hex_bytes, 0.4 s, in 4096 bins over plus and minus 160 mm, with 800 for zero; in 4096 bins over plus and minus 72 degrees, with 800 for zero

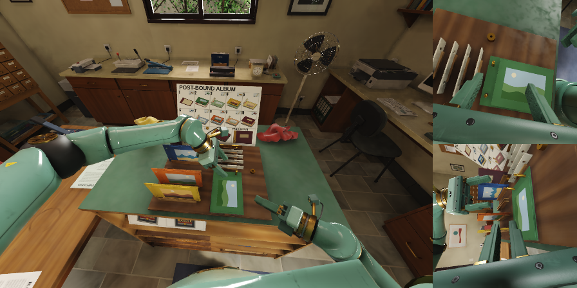R 142 470 197, -75 26 61, 41 91 11, 15. L 30 455 327, 56 83 -5, -8 -1 -100, 70. Base. Head -7 46. Camera 571, 0 72 70, 100 0 0

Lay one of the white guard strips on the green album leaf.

9287E88F681671A675DCF8008008008008008005CF800800800800800
